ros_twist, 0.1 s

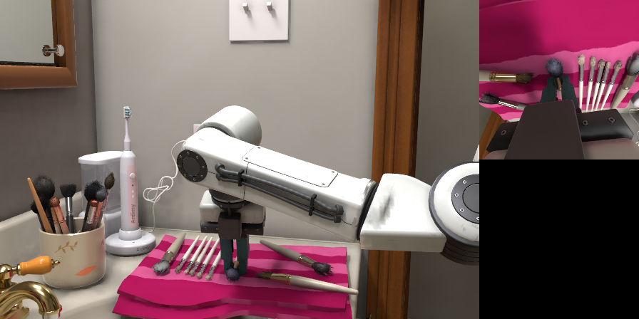R 675 361 25, 24 -19 -95, 62 78 0, 13. Camera -27 770 322, 85 -50 -15, -51 -86 0

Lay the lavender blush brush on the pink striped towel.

twist: {linear: {x: 0.000, y: 0.000, z: 0.000}, angular: {x: 0.00, y: 0.00, z: 0.00}}
gripper: {position: 0.028}
